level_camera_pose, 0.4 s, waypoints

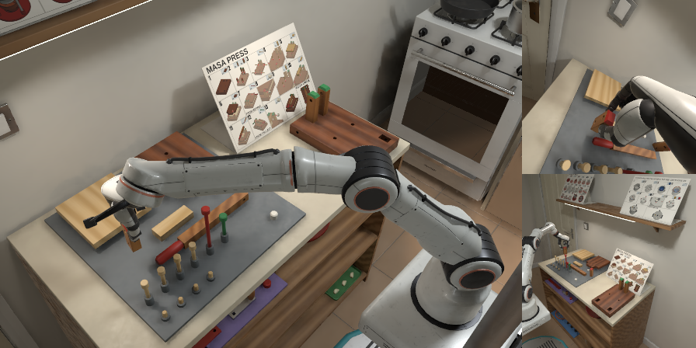R -308 890 709, 0 100 0, -58 0 82, 15, tips 22 42 176, 22 93 178, 9 64 89, -14 60 80, -31 60 72. Base. Camera 1070, 0 71 71, 100 -1 0
R423723427500600500442500582015t500500500i500500500m500500500r500500500l500500500 B500500500

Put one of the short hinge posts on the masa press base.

R435715442501600500443500582000t502523493i502477493r499500501l501500500
